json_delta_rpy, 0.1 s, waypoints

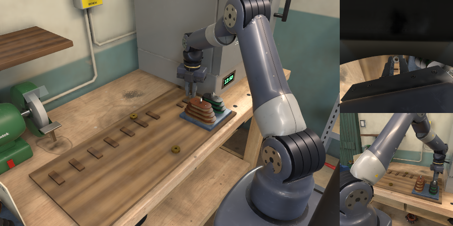R 545 -253 930, 1 0 -100, -95 -31 -1, 16. Base. Camera -35 562 1536, 53 -62 -58, -76 -65 0

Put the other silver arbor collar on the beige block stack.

{"arm": {"position": {"x": -19.6, "y": 15.5, "z": 26.0}, "rotation": {"roll": 0.5, "pitch": 0.3, "yaw": 11.9}, "grip": 0.00}, "base": {"forward": 0.0, "left": -0.1, "turn_left": 0.0}}
